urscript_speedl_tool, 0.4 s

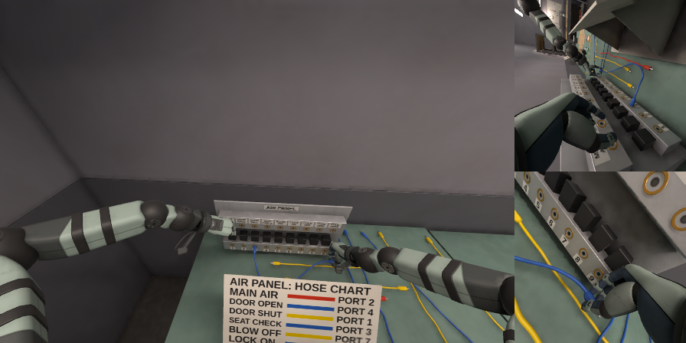R 309 702 371, -7 100 -1, -11 0 99, 8, tips 16 21 106, 19 44 105, 4 39 103, -8 36 47. L -110 535 383, 5 86 50, -99 0 10, 16, tips 12 -19 104, 13 -60 106, 5 -36 62, -9 -34 55. Base. Camera 1589, 0 57 82, 100 0 0

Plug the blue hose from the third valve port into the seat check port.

speedl(in_tool([0.013, 0.019, -0.026, 0.00, 0.04, -0.11]), a=5) # right
rq_move(255) # right
set_thumb([0.000, 0.000, 0.000]) # right
set_index([0.000, 0.000, 0.000]) # right
set_middle([0.000, 0.000, 0.000]) # right
set_ring([0.000, 0.000, 0.000]) # right
speedl(in_tool([0.001, -0.001, -0.001, 0.00, 0.00, 0.00]), a=5) # left
rq_move(204) # left
set_thumb([0.000, 0.000, 0.000]) # left
set_index([0.000, 0.000, 0.000]) # left
set_middle([0.000, 0.000, 0.000]) # left
set_ring([0.000, 0.000, 0.000]) # left
set_base([0.000, 0.000, 0.000])
